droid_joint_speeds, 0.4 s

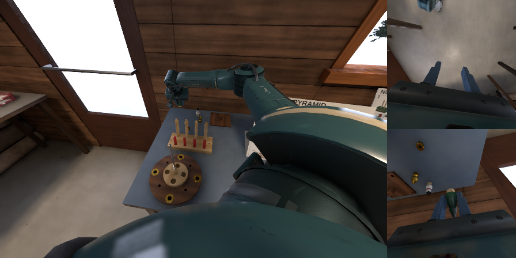R joints 87 50 -98 72 -119 71 -102, 616 -440 142, 34 -38 -86, 75 66 0, 26. L joints 25 106 -16 110 107 -94 26, 328 469 284, 0 0 -100, -20 98 0, 50. Torso joints 394. Base. Head -43 43. Camera 90 -56 546, 53 -49 -69, -68 -73 0

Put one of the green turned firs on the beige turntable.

[0.04, -0.47, -0.05, 0.01, 0.08, 0.75, 1.29, 0.82, 0.00, 0.00, 0.02, -0.01, 0.01, -0.02, 0.00, 0.55, -0.006, 0.000, 0.000, 0.000, 0.00, 0.00]
